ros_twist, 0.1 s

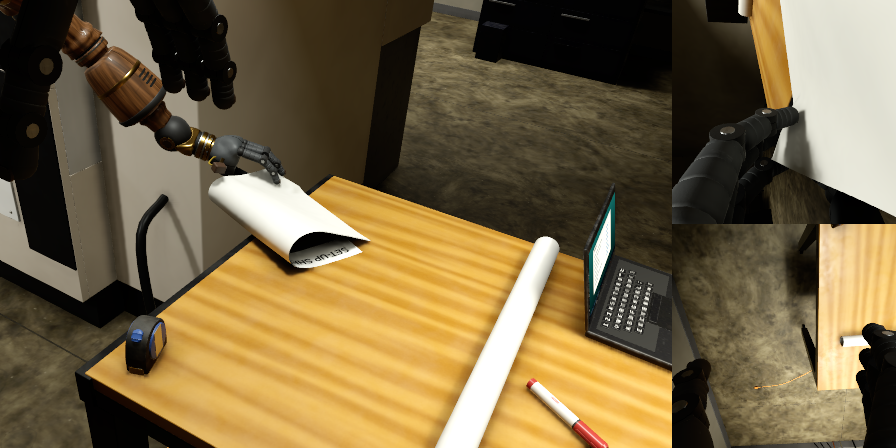R 680 42 515, 0 0 -100, 0 100 0, 126, tips 0 -75 145, 23 74 147, 0 74 147, -23 74 147. L 327 789 33, 86 41 -31, -25 -18 -95, 0, tips 0 5 145, 23 3 145, 0 -10 150, -23 2 144. Camera 957 -217 672, -36 76 -54, 88 47 9

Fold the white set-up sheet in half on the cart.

right_twist: {linear: {x: 0.000, y: 0.000, z: 0.000}, angular: {x: 0.00, y: 0.00, z: 0.00}}
right_gripper: {position: 0.126}
right_thumb: {thumb_x: 0.000, thumb_y: 0.000, thumb_z: 0.000}
right_index: {index_x: 0.000, index_y: 0.000, index_z: 0.000}
right_middle: {middle_x: 0.000, middle_y: 0.000, middle_z: 0.000}
right_ring: {ring_x: 0.000, ring_y: 0.000, ring_z: 0.000}
left_twist: {linear: {x: -0.008, y: -0.166, z: 0.117}, angular: {x: 0.56, y: -0.23, z: 0.00}}
left_gripper: {position: 0.000}
left_thumb: {thumb_x: 0.000, thumb_y: 0.000, thumb_z: 0.000}
left_index: {index_x: 0.000, index_y: 0.000, index_z: 0.000}
left_middle: {middle_x: 0.000, middle_y: 0.000, middle_z: 0.000}
left_ring: {ring_x: 0.000, ring_y: 0.000, ring_z: 0.000}
